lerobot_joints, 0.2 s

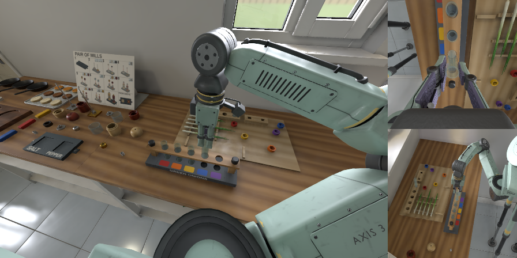R joints 63 111 -55 128 129 -102 -14, 511 51 181, 0 0 -100, 100 0 0, 23. Torso joints 618. Base. Camera 235 20 500, 68 18 -71, 25 -97 0
{"j1.pos": 62.7, "j2.pos": 110.7, "j3.pos": -54.9, "j4.pos": 128.4, "j5.pos": 128.6, "j6.pos": -101.8, "j7.pos": -13.9, "grip.pos": 19, "t1.pos": 617.9, "forward.pos": 0.0, "left.pos": 0.0, "turn_left.pos": 0.0}

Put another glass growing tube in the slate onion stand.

{"j1.pos": 63.3, "j2.pos": 108.9, "j3.pos": -58.5, "j4.pos": 132.0, "j5.pos": 125.3, "j6.pos": -98.8, "j7.pos": -13.4, "grip.pos": 17, "t1.pos": 617.6, "forward.pos": -0.1, "left.pos": 0.0, "turn_left.pos": 0.0}
